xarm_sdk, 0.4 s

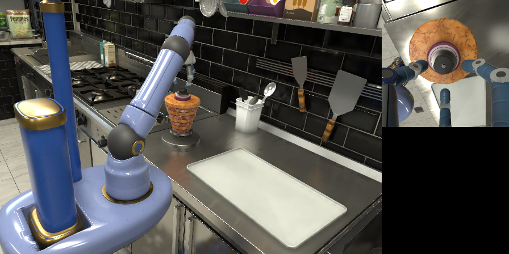R 517 310 292, 2 2 -100, 71 -71 0, 59, tips 0 -39 146, 33 18 146, -31 18 146. Base. Camera -312 -729 673, 59 69 -41, 78 -63 6
arm.set_servo_cartesian([517.1, 309.8, 291.9, 179.9, -1.4, 45.0])
arm.set_gripper_position(351)
arm.move_thumb(0.0, -38.7, 146.0)
arm.move_index(32.7, 18.1, 145.9)
arm.move_middle(-31.4, 17.8, 146.1)
base.move(0.0, 0.0, 0.0)

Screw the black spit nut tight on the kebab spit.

arm.set_servo_cartesian([539.1, 257.9, 315.3, 177.3, -16.4, 45.5])
arm.set_gripper_position(596)
arm.move_thumb(0.0, -57.6, 146.3)
arm.move_index(50.2, 28.9, 146.3)
arm.move_middle(-50.4, 28.7, 146.4)
